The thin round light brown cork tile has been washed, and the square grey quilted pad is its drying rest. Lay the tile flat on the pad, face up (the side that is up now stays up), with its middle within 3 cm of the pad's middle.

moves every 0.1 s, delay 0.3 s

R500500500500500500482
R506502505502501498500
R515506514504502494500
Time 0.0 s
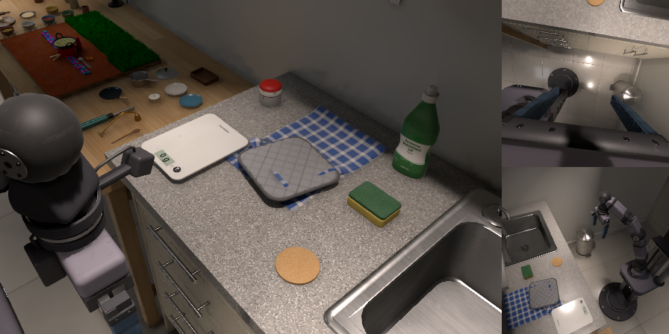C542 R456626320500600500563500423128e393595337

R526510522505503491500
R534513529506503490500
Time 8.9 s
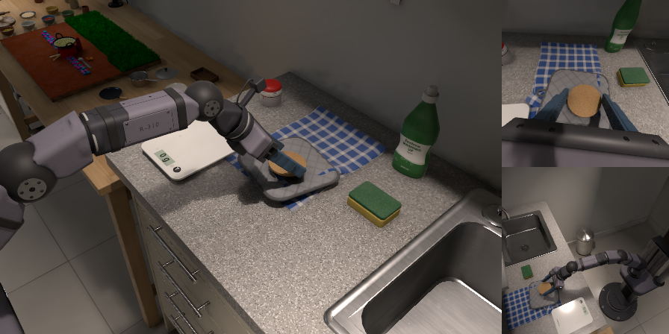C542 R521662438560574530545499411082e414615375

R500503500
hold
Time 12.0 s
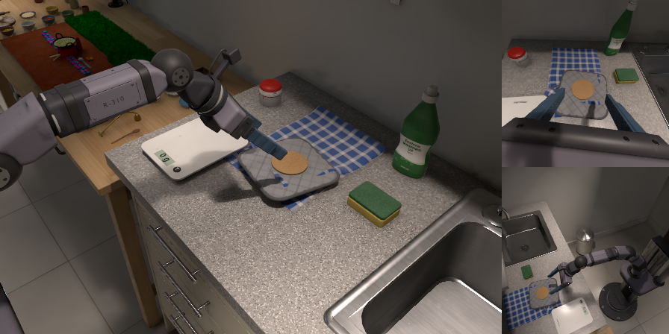C542 R508646434559575530545499411099e404605370

done
